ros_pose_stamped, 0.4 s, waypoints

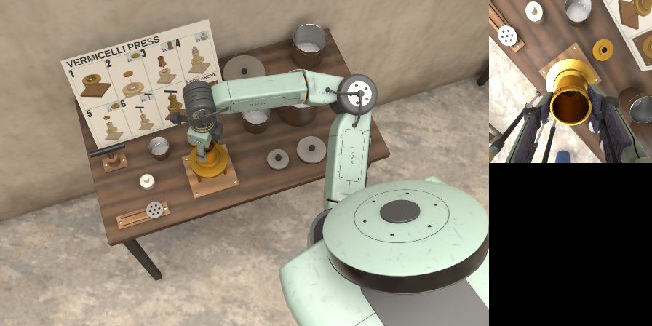R 634 116 176, 0 0 -100, 66 -75 0, 51. Base. Camera 83 326 1419, 34 -20 -92, -51 -86 0
pose: {position: {x: 0.6345, y: 0.1163, z: 0.1759}, orientation: {x: -0.936, y: -0.353, z: 0.000, w: 0.001}}
gripper: {position: 0.0506}
base: {forward: 0.0000, left: 0.0000, turn_left: 0.000}

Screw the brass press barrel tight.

pose: {position: {x: 0.6358, y: 0.1167, z: 0.1758}, orientation: {x: -0.991, y: 0.132, z: 0.000, w: 0.000}}
gripper: {position: 0.0409}
base: {forward: 0.0001, left: 0.0000, turn_left: 0.000}
